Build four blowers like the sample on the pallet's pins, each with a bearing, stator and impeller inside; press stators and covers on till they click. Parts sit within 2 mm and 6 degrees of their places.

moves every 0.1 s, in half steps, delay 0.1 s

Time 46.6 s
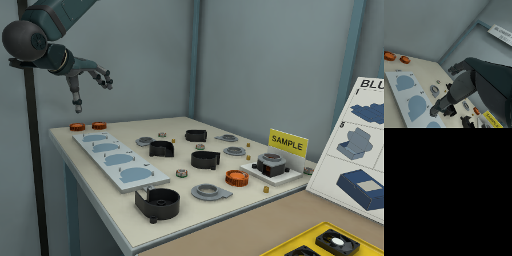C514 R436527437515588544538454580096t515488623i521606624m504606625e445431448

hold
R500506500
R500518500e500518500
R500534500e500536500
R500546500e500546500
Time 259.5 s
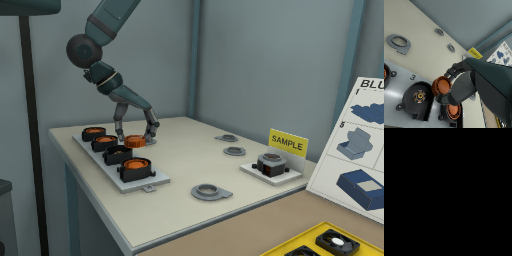C514 R465550424500600500593500537049t515514624i524578625m506578625e483422426

R462516512501488502500
R479510508501494502500
hold
hold
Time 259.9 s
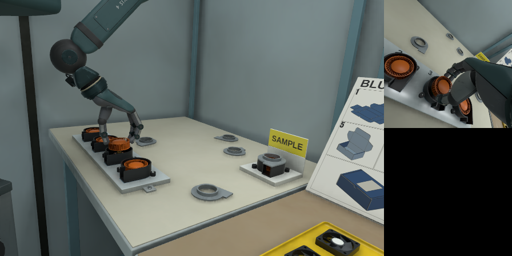C514 R456553426500600500589500546049t515514624i524578625m506578625e480430434

hold
hold
hold
R501508502
R504516502
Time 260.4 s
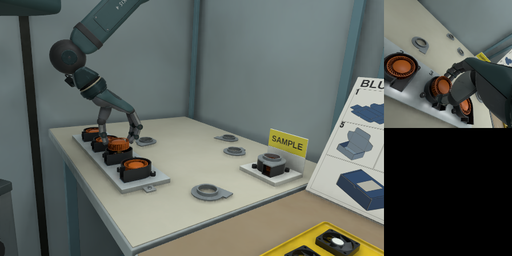C514 R456553426500600500589500546049t515514624i524578625m506578625e480430434

R503516500
R500514500
hold
R500502500
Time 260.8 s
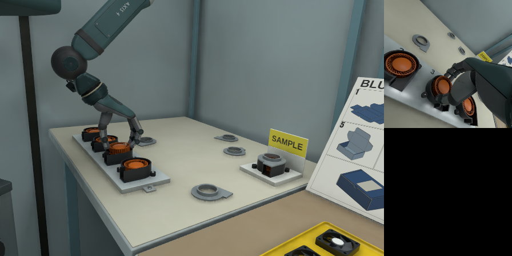C514 R456557427500600500589500546049t515514624i524578625m506578625e480433435

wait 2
Rt501506500i499497500m500498500
Rt501500500i500499500m500499500
Rt500498500i500502500m500502500
Rt500496500i500504500m500504500
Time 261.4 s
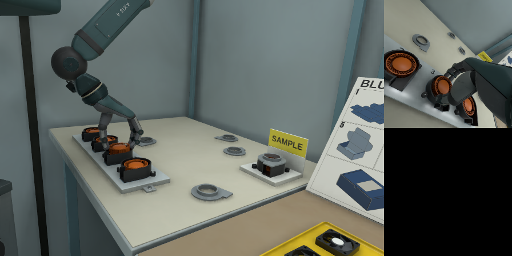C514 R456557427500600500589500546051t516513624i524578625m506578625e480433435

hold
Rt500499500m500503500
Ri500501500
hold
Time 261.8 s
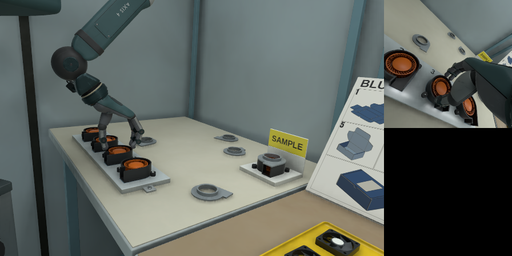C514 R456557427500600500589500546058t516510624i524582625m506582625e480433435

hold
Rt499500500
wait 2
R500494500
R500488500
R500486500
R500488500
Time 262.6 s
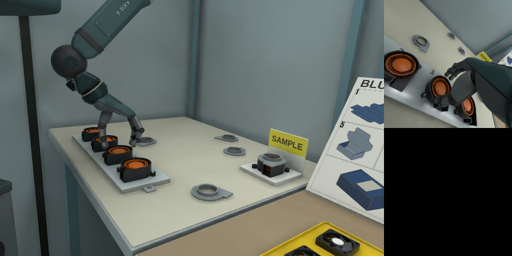C514 R456555427500600500589500546058t515510624i524582625m506583625e480432435

R500492500
hold
hold
hold
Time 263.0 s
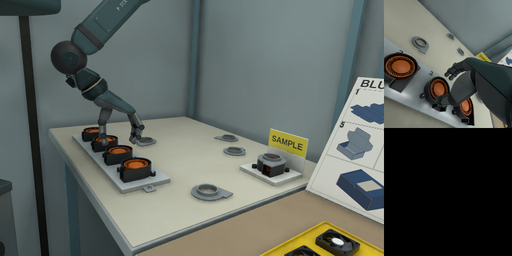C514 R456554427500600500589500546058t515510624i524582625m506583625e480430435

Ri499502500m500499500
Rt500495501i497508501m499490497
Rt500487501i495515501m499471481
Rt500481499i494519499m500465462
Rt501484498i494514498m500475459
Rm501490474
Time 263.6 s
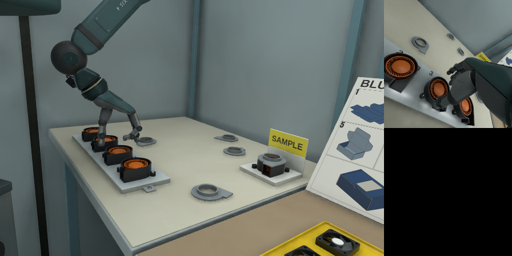C514 R456554427500600500589500546064t515497625i519599626m505553604e480430435

Rt500496499
Rm500499494
Rm500500496
R500492500t500511501i500487501
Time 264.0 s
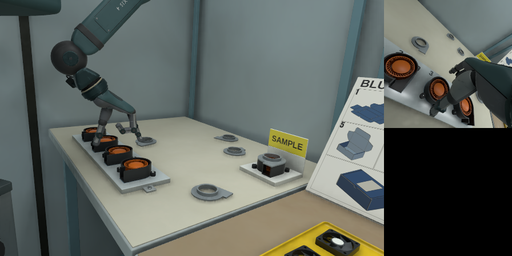C514 R456554427500600500589500546071t515488623i516604624m506543577e480430435

R501482502
R501484502t500512500i500488498
Rt500510496i500490488
Rt500512489i500489484
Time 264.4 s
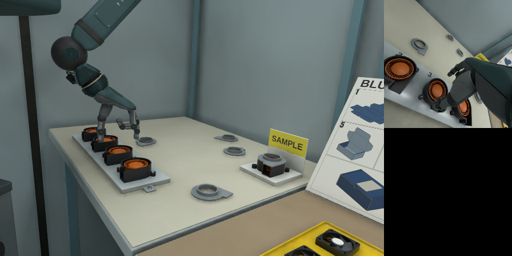C514 R456551427500600500589500546053t515499624i516590625m506543575e479427435

Rt500511485i499497492
Rt500507490i500500498
Rt500506500i501492496m500500498
R502500499499498498500t498504503i501492495
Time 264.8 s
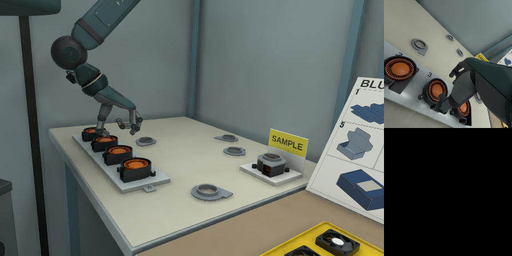C514 R456551427500600500589500546034t516514611i515582613m506543575e479427435

Rt500500502i500498499m500500499
Rt500497498i499506502m500500501
Rt501496497i499507503
Rt500497498
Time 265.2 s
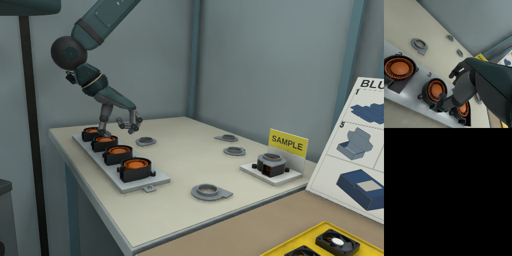C514 R457551427501600500588500547030t515516613i516577610m506543573e480427434

hold
hold
Rt500497504i500503505
hold
hold
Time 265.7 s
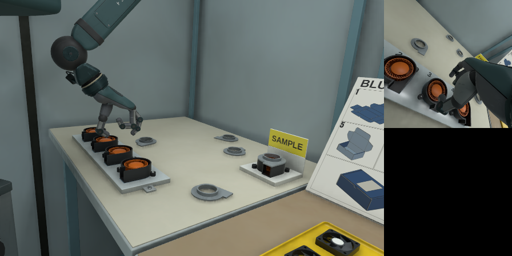C514 R457551427501600500588500547038t515511613i515584615m506543574e480427434

Rt500499502
Rt500499501
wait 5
R504500502t500503497i500498498
Rt500508499i501492499m500500499
R503500500t500502497i500498495m501500500
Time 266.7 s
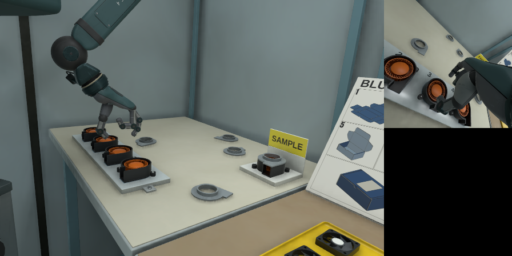C514 R457551427501600500588500547039t515510615i515583616m506543574e480427434

Rt500505499i500495499m500500499
Rt501513497i501488497m500500497
Rt500501500i500499499m500500501
Rt500501500i500500499m500500501
